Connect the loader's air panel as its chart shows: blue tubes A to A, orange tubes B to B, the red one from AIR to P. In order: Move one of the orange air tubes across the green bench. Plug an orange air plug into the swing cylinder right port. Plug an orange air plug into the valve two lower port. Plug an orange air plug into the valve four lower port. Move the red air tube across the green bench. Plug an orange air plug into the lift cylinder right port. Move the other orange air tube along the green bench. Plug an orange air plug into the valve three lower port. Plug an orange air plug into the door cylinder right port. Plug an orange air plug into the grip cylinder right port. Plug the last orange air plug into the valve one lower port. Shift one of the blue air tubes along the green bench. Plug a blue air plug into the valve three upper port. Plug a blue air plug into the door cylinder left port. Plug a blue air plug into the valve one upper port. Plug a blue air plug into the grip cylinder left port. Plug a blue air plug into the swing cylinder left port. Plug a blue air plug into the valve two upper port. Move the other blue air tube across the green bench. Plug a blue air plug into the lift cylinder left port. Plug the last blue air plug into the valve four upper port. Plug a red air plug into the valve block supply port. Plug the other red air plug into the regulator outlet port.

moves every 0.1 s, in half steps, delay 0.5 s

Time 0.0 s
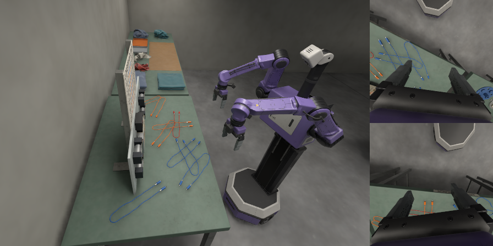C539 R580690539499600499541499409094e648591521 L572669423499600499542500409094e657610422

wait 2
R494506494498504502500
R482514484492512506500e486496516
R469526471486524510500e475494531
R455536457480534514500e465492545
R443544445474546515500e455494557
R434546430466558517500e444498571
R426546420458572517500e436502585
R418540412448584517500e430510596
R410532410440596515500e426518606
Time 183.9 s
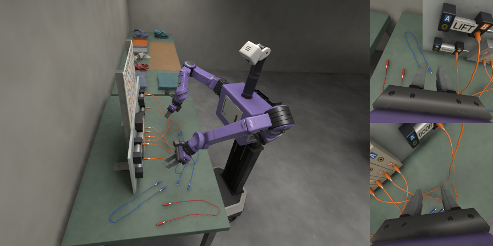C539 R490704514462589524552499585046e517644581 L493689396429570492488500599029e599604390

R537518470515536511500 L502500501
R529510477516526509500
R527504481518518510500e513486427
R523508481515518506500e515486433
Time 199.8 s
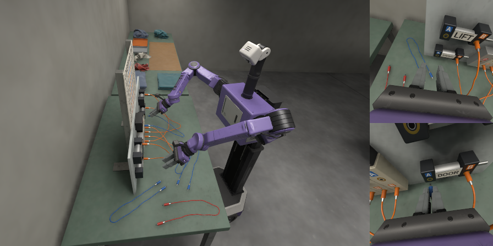C539 R453713526427567491488501599011e532650602 L491687395427568491488500599029e599605388

R474500495
R472500495
hold
hold
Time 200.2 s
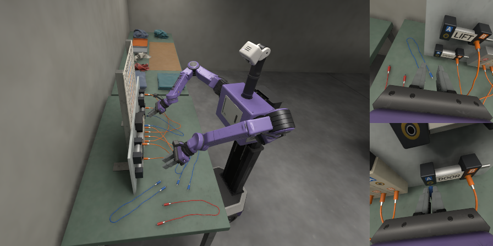C539 R450713526427568491488501599011e530650600 L491687395427568491488500599029e599605388

R494500498
R504502500
R506502500
hold
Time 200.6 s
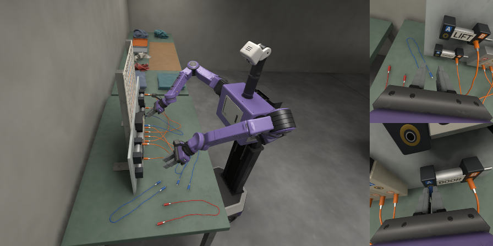C539 R448713526428569491488501599011e529649598 L492687395427568491488500599029e599605388

hold
hold
hold
hold
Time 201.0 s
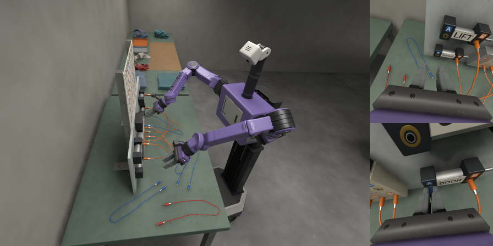C539 R448713526427567491489501599011e529649599 L491687395427568491488500599029e599605388

R505500498501500498518 L504514500500492500500
R507498499 L510530498500484500500
R517486501 L521556496500470500500
R526472505 L531574493500458500500
R541456506 L551588502501444498500
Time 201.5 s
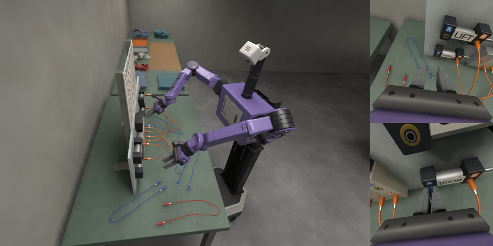C539 R448713526426567491488501599011e529649599 L491687395427568491488500599029e599605388

R551448508500498500500 L566590513501434498518e434522518
R553446503500492500500 L571580523501434498500
R547448496500484500500 L565562532500440500500
R537452485500476500500 L553544539500448500500
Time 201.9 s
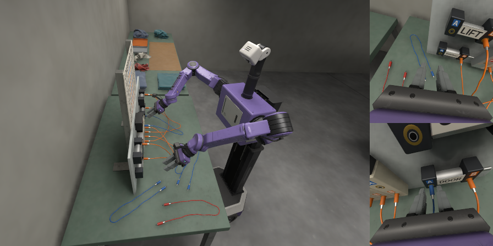C539 R450711526427568491488500599029e530649600 L494695394430569481474500597029e596609385

R530456480500470500500 L542530544499454502500
R526460479501464498500 L533524544497460501500
R526458479502460496500 L528526542497464501500
R527452472502452496500 L529540534497466501500e441516562
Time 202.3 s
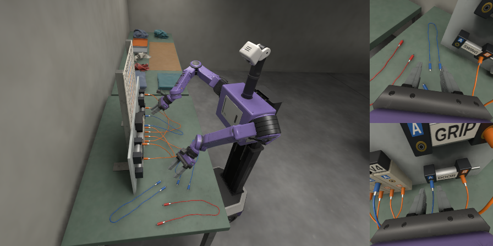C539 R457703526427568489486500599029e535650604 L503707397440569461445500584047e589611387

R528440460502446494500 L528554527498466499500e442528556
R528424444502434496500 L524560516500474500500e445536542
R528408429502424496500 L516558509500482500500e456534532
R530396419500416500500 L509540504
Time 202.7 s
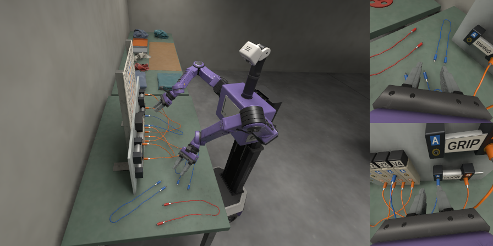C539 R463696522431568476467500594029e542652610 L511713405452568445424500565047e576610402

R530390417497416501500
R529398425492422503500
R526412437492434503500
R519434454493450501500
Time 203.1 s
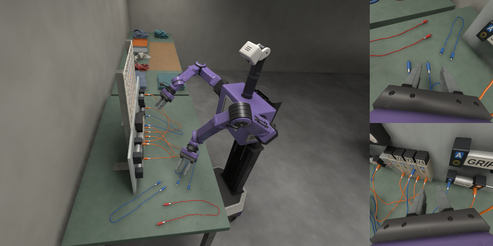C539 R467685514445571455437500577029e543651610 L515722409462568437415500552047e567615410

R515454469495464502500
R509474484
hold
hold
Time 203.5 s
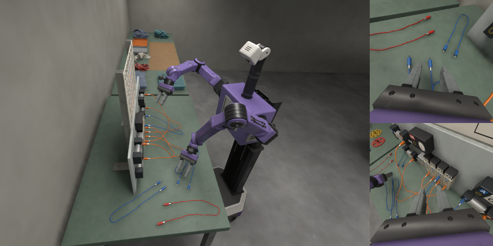C539 R472668500469569435410500543029e538644606 L515724409463568437414500551047e565617411

hold
hold
L494510489500498500485
L489522476
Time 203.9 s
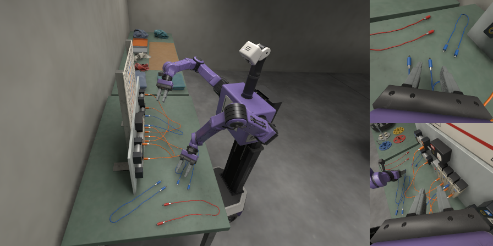C539 R474662496479568429404500528029e536641603 L515725409463568437414500551047e565617411

L484534465
L481540464
L486540470
L491534481
L496522490
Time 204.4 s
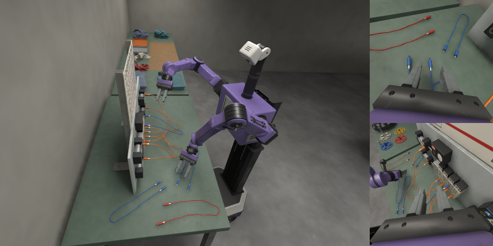C539 R474662496479567429404500528029e536641603 L515726407463568436413500550047e564618410

L500512496500500500469
hold
hold
hold
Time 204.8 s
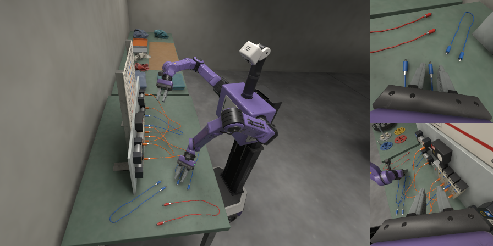C539 R474662496479567429404500528029e536641603 L512732402463568436413500550032e562623409

hold
hold
L500500500e502502490
L500484500
